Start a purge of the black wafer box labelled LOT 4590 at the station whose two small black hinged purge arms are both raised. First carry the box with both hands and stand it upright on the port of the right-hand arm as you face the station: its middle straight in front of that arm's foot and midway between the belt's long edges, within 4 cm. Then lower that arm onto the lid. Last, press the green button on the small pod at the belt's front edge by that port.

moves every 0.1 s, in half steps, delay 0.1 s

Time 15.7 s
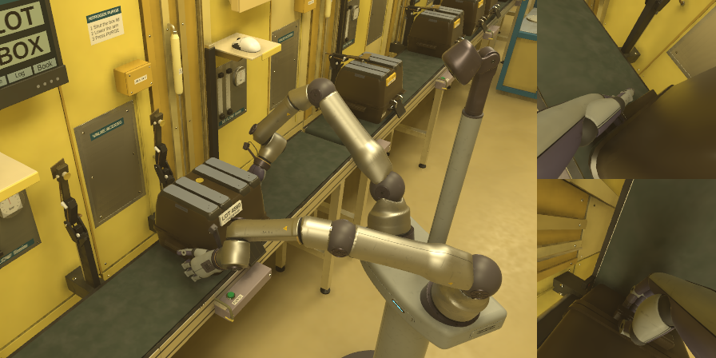C534 R473771617433510427506599508009t516545635i524572638m506570637r486571633 L457775549499545589579446528000t571395588i527404626m505398633r484405627

Lm500499501
Lr500499500
R500500500500500500500
hold
hold
hold
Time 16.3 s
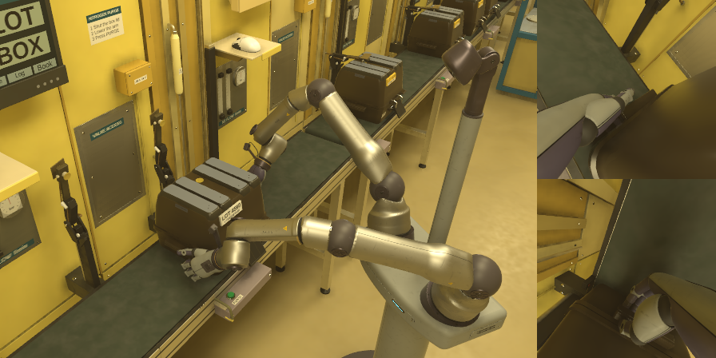C534 R473771617432508427505600506009t515545635i524571638m506569637r486571633 L458775549499545590579446528000t571395588i527402626m505397633r484404627

Rt498521491i498477491m500495498 L500500500
R501500496507498497500t499510496i499488496m500498499r500497499 L500500493
R500502490508496496500t500499500i500501500m500501500r500501500 L500500486
L503500471
Rt499498500i500501500m500502500r500502500 L507498458
R498500492t499498501i500501500m500502500r500502500 L515488447499500502500
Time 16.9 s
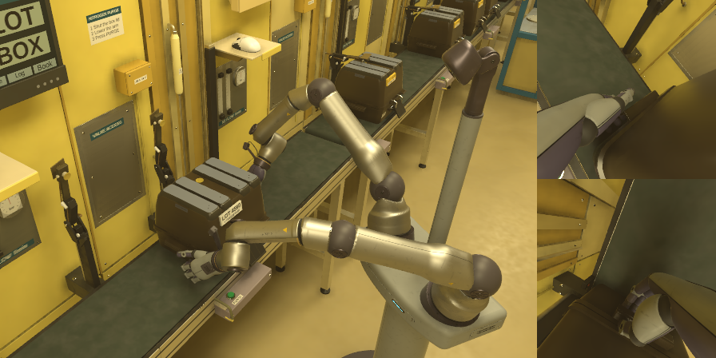C534 R473771617433511427506599509012t517544635i524573638m506571637r486572633 L458775546499544590579446528000t571395588i527402626m505397633r484404627

R500500493t498496501i500503500m500503500r500503500 L522484447496502502500
R506500499501500498500t498482502i501509500m500509500r499509500 L524486461487506508500
R512498508t498470501i502516499m500514500r499513501 L522492479478510514500
R521490522499500497500t499462500i502517500m500517501r499515501 L521492490474512516500
R528482536502498497500t501472500i502517500m500518501r498517501 L523494491474512516500
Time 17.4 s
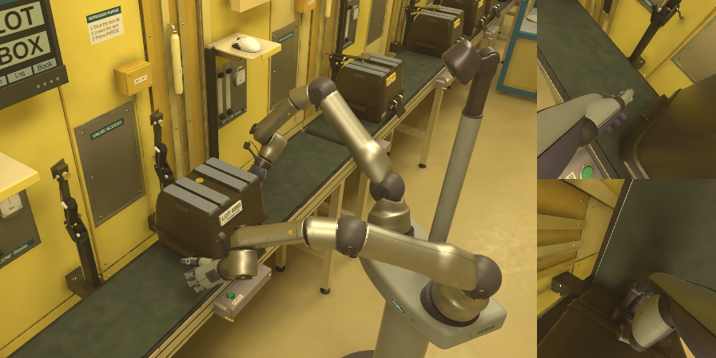C534 R474771617433512426507599510035t515530636i525583638m506580637r485581633 L463772534499552585584453529000t571395588i527402626m506397633r484404627

R521474541513496502500t501485500i501513500m500516500r498517500 L524496490476510517500
R505468539525492505500t501496501i501507500m500509500r499510500 L522498489476512517500
R492458533530490509500i500501500m500502500r500503499 L521498487474512516500
R484446528534490511500i500498500m500499500 L521498487476512517500
R478434521534490514500 L522500489476514517500
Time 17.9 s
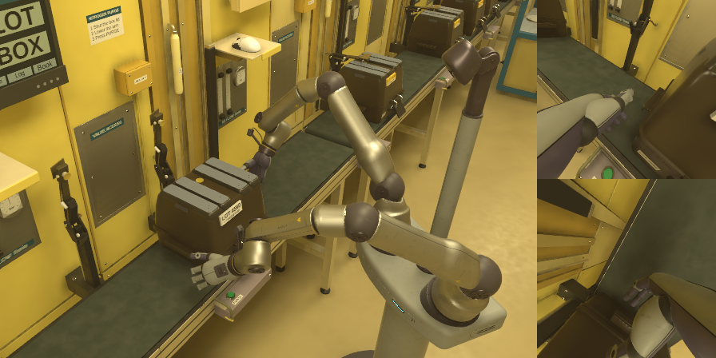C534 R478764627437522426504597525080t516503637i527601638m506600638r484601634 L469772530497570571593475528000t571395588i527402626m506397633r484404627

R473430515531490514500r500499500 L521502487477514516500
R467422509531490514500 L522502489478514519500
R466418503530492516500 L521506487479514520500
R464412500529490518500 L519508486480516518500
R465412495529490518500 L519510486480518518500
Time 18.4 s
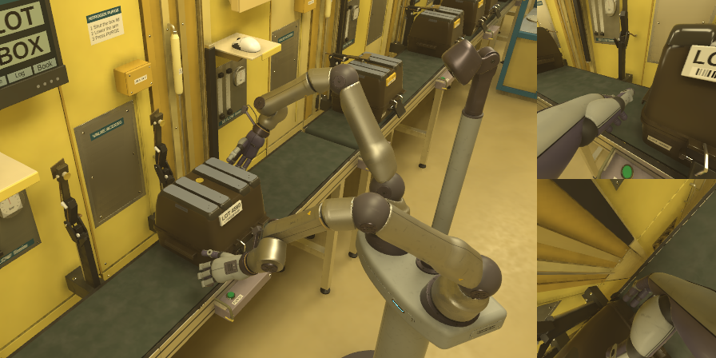C534 R471744631440537429488584554079t517504637i527599638m505599638r484599634 L474773526492583556598498518000t571395588i527402626m506397633r484404627

R462414491529490518500 L521510487482518519500
R462414488529492518500 L520510489485518519500
R460412485528492519500 L518512491485520519500
R462414481528490519500 L520512492485522519500
R460414480528490519500 L520514492488522518500
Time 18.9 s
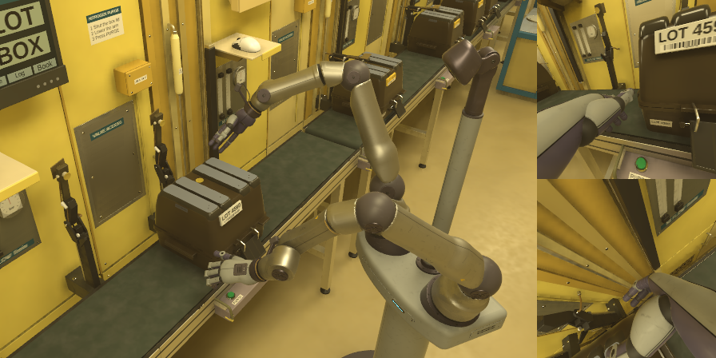C534 R460721629440547435471562572079t517504637i527599638m505599638r484599634 L479776523485589543598517499000t571395588i527402626m506397633r484404627

R458412476530490520500 L519516494488522518500
R458414473530490520500 L518516495488522518500
R456416472529492522500 L518518495489522519500
R453422473527494521500 L515518496490524518500
R450428473528494519500 L514518497490524518500
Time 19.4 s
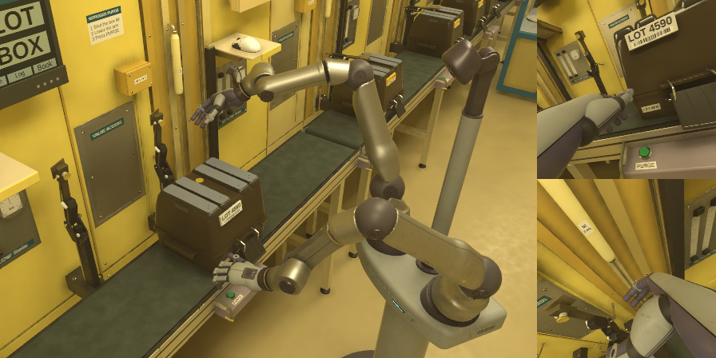C534 R448697623437554444455533583079t517504637i527599638m506599638r484599634 L484780520476590536591534476000t571395588i527402626m505397633r484404627

R444432472531496519500 L516520499492524519500
R440440471531496519500 L514522500492524519500
R431454467531496519500 L513524502490524518500
R427472465529498518500 L511524505490524518500
R427494455523498513500 L507522507493522517500
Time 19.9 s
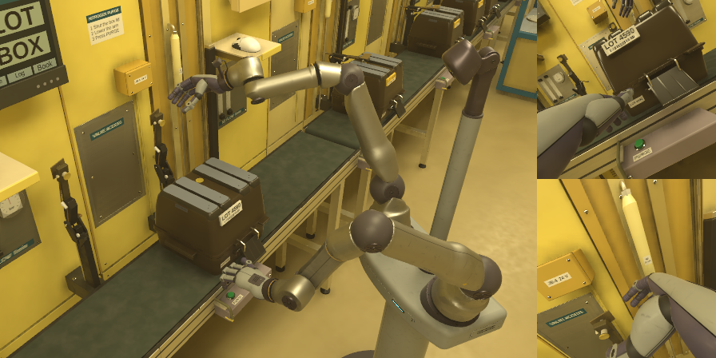C534 R433680616430558457448500585079t517504637i527599638m506599638r484599634 L488786520469589534576545453000t571395588i527402626m505397633r484404627

R436510449515498510500 L506522509494520515500
R452518453 L504528505496512509500
R468516459 L502536501498504503500
R480512472 L500530500
R488508482 L500520500
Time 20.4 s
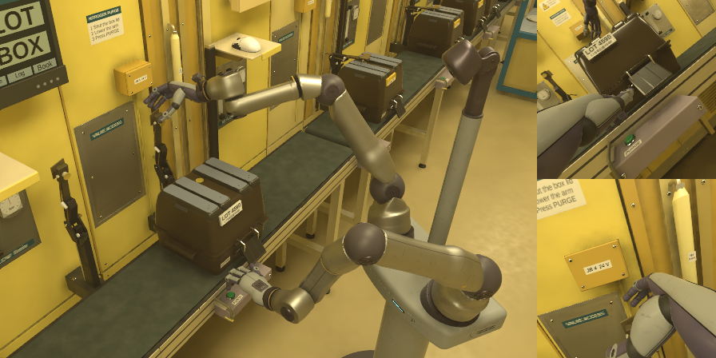C534 R417682604427558464447486584079t517504637i527599638m506599638r484599634 L489793522464587534563550440000t571395588i527402626m506397633r484404627

hold
R497502498
L500500500
hold
R503500499
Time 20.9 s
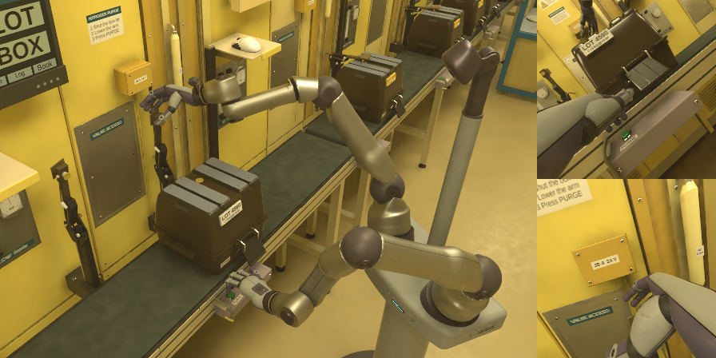C534 R416683602427557464447486584079t517504637i527599638m506599638r484599634 L489796522464587534563550440000t571395588i527402626m506397633r484404627

R510498492
R520496485499498497500
R538498473497498493500
R556500464494498491500
R565504458492496490500
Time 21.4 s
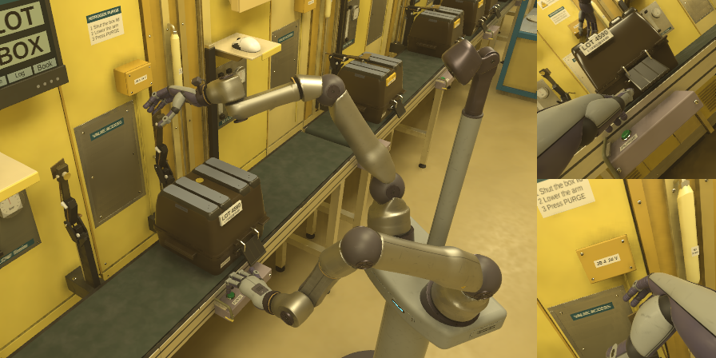C534 R420682598428559462447488584079t517504637i527599638m506599638r484601634 L489796522464587534563550440000t571395588i527402626m505397633r484404627

R565512458492496487500
R565520458493496485500r500498500
R564530459493496485500
R562538460493496485500
R556546464494498484500r500498501
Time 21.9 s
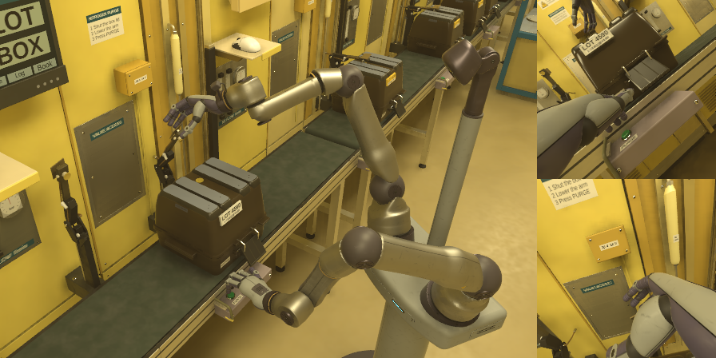C534 R438686586436563456443500582079t517504637i527599638m505599638r484600634 L489796522464587534563550440000t571395588i527402626m505397633r484404627

R551554467494498484500
R545558470496496485500
R536558476495496487500
R529556479496498488500
R522550486498498489500r500499499
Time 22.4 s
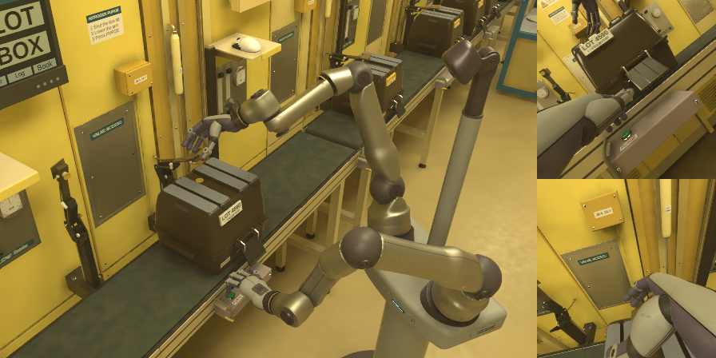C534 R452701577445568451442512581079t517504637i527599638m506599638r484599634 L489796522464587534563550440000t571395588i527402626m506397633r484404627

R517546490497498491500r500500499
R509538494497500493500
R506530495499500494500r500501500
R504520498r500501500
R503512499
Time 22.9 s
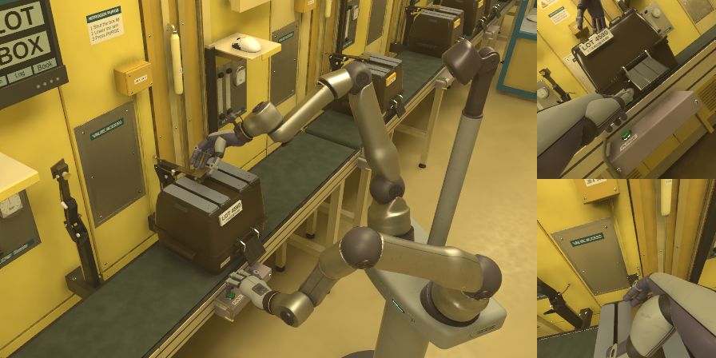C534 R456712574451570449443518580079t517504637i527599638m505599638r484598634 L489796522464587534563550440000t571395588i527402626m506397633r484404627

hold
R500504500
hold
hold
R500496500r500501500 L500510500
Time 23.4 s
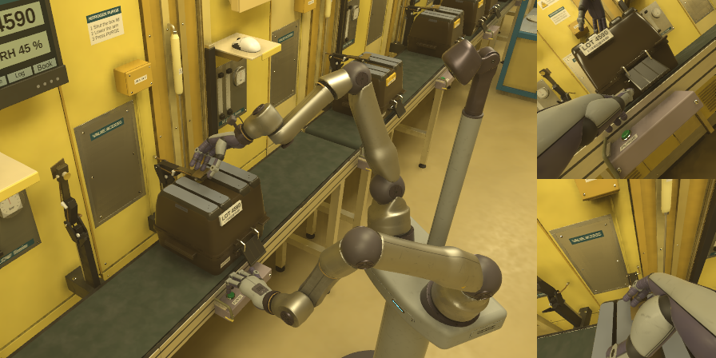C534 R456713574451571449443518580079t517504637i527599638m505599638r484598633 L489796522464587534563550440000t571395588i527402626m505397633r484404627

R502486501r500502501 L500520500
R503468507 L501526498
R508454510r500500501 L501528498
R519448515r500499500 L500526500
R531446521 L500522500
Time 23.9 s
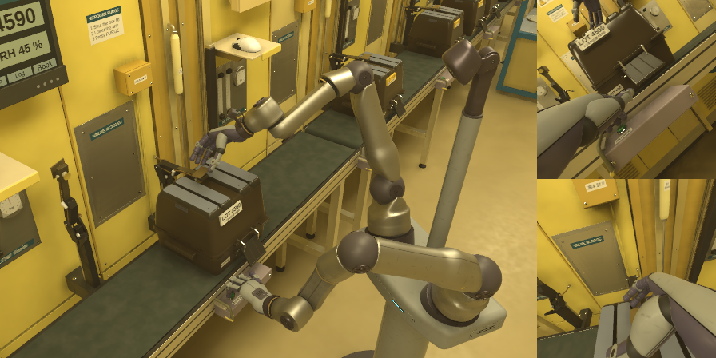C534 R457707575451571449443518580079t517504637i527599638m506599638r484600634 L489801522464587534563550440000t571395588i527402626m505397633r484404627

R540454527 L500516500
R546464532 L500512500
R552474538
R552484541 L502506501
R549490546 L502492501m500503501
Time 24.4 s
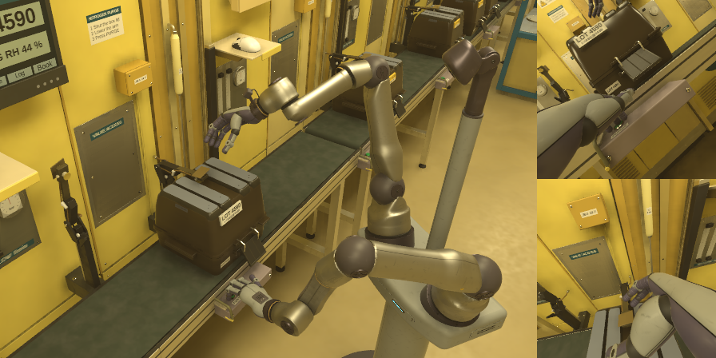C534 R468696583451570449443518580079t517504637i527599638m506599638r484599634 L489803522463586535562551441000t571395588i527402626m505395633r484404627

R546492546 L500474500
R543494547 L499452497m500504500
R538496543 L499436487m500501500
R531500536 L496434471
R523500530 L491436453m500499500
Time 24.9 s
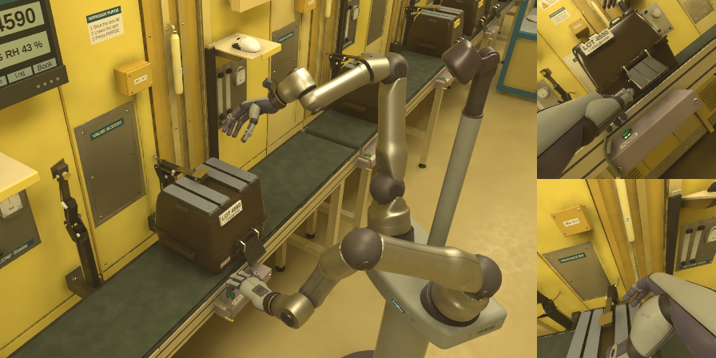C534 R481694595451570448442518580079t517504637i527599638m505599638r484599634 L489794520463587534563550441000t571395588i527402626m506399633r484404627

R515500520 L487442438m500499500
R509500511 L481452432
L480464433
L479474442
L485486458
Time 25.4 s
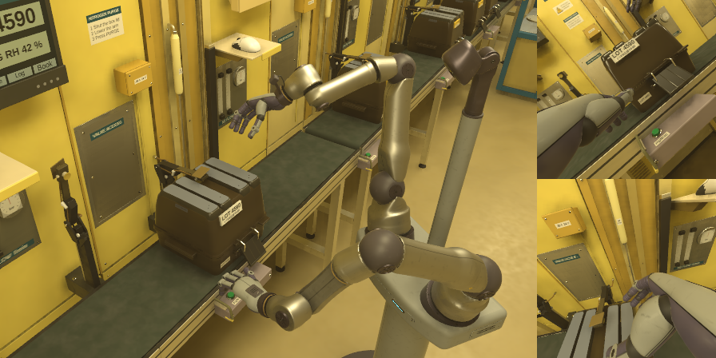C534 R485694600451570449443518580079t517504637i527599638m506599638r484599634 L485780505464587534563550440000t571395588i527402626m506398633r484404627

L489492473
L495494487
hold
hold
hold
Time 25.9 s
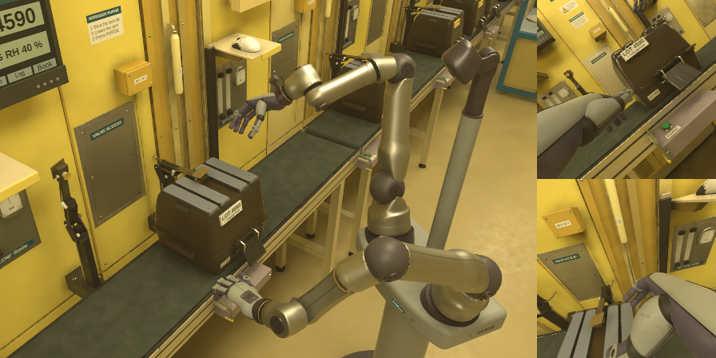C534 R485694600451571449443518580079t517504637i527599638m506599638r484599634 L483778498464587534563550440000t571395588i527402626m506398633r484404627

hold
hold
hold
hold
hold
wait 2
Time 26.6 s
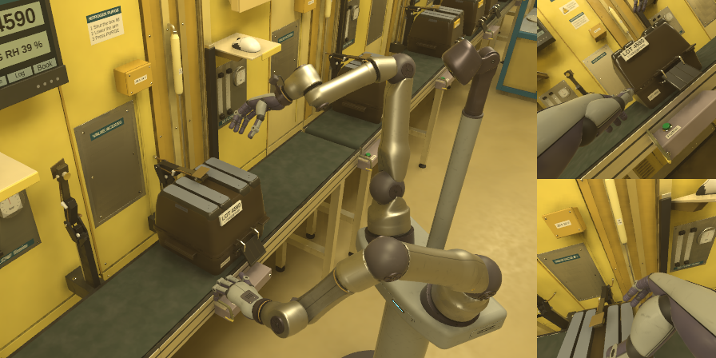C534 R485694600451571449443518580079t517504637i527599638m506599638r484599634 L483778498464587534563550440000t571395588i527402626m506398633r484404627

hold
hold
hold
hold
hold
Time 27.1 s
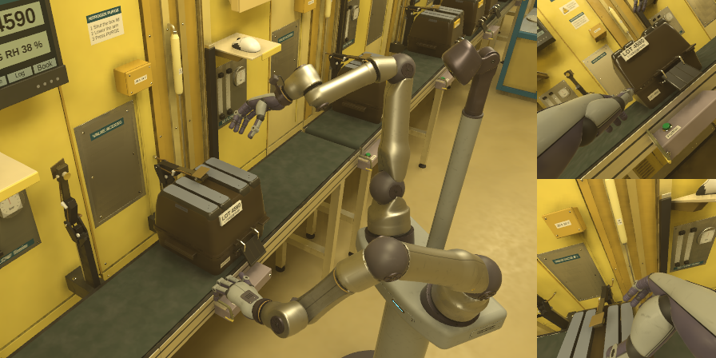C534 R485694600451571449443518580079t517504637i527599638m505599638r484599634 L483778498464587534563550440000t571395588i527402626m505398633r484404627

done
